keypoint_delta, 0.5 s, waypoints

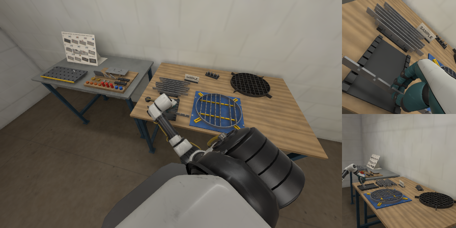R -22 617 510, 0 100 0, 28 0 96, 0, tips 15 39 124, 24 53 125, 6 53 125, -10 42 56, -22 42 51. Base. Head -38 52. Camera 698, 0 79 61, 100 0 0

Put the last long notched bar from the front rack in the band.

R660498518495500507514500495t501512496i498493497m499494497r500500500l500500500 B500500500
